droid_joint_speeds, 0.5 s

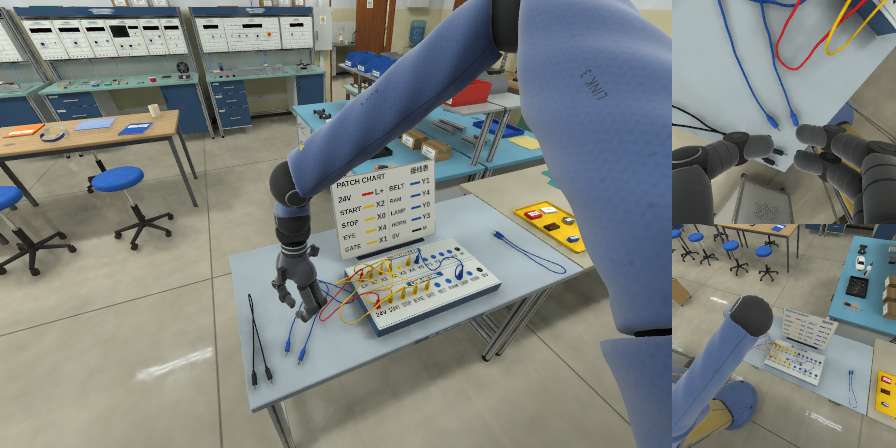R joints 117 6 -129 115 -43 22 -35, 566 81 137, -20 3 -98, -63 -77 10, 21, tips 0 -22 158, 15 21 160, -15 21 160. Torso joints 723. Base. Head -2 38. Camera 143 -6 751, 78 -3 -62, -3 -100 0

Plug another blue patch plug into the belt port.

[-0.06, -0.28, -0.03, -0.10, -0.06, 0.00, -0.92, 0.86, 0.000, 0.000, 0.000, 0.000, 0.000, 0.000, 0.000, 0.000, 0.000, 0.001, 0.000, 0.000, 0.000, 0.00, 0.00]
